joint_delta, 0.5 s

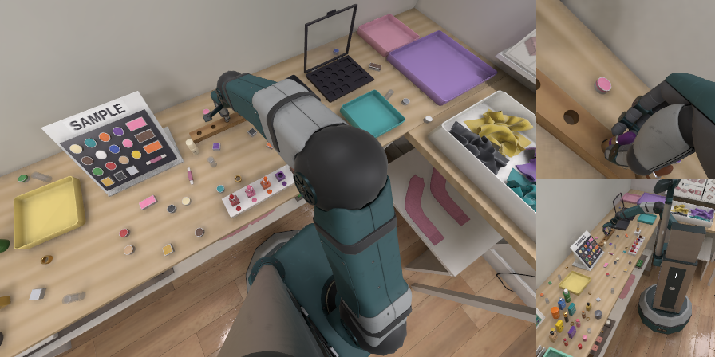R joints -82 38 82 23 0, 138 673 52, 0 0 -100, 14 99 0, 10, tips 15 34 124, 21 59 125, 4 58 125. Torso joints 480. Base. Head 52 69. Camera -25 217 605, 23 28 -93, 78 -62 0

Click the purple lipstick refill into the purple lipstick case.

R500500500500500490t501518495i499491497m500493497
